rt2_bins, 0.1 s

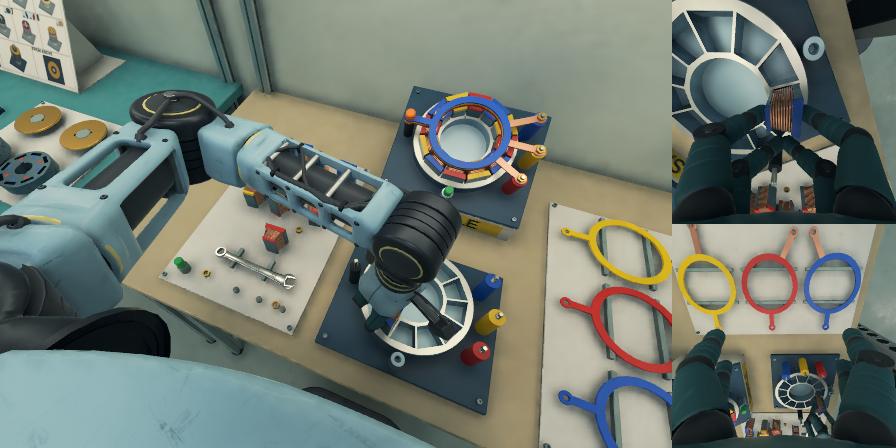R 414 -341 1131, 0 0 -100, -100 0 0, 112, tips 19 -66 131, 19 66 131, -19 66 131, -19 -66 131. L 302 21 962, 4 4 -100, -86 51 -1, 26, tips 19 21 130, 19 -21 131, -19 -6 130, -19 4 131. Base. Camera 119 25 1440, 51 21 -83, 38 -93 0

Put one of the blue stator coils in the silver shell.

0 128 128 128 128 128 128 0 128 128 128 128 128 128 128 128 128 128 128 128 128 128 126 128 128 128 229 128 128 128 128 128 128 128 128 128 128 128 128 128 128 128
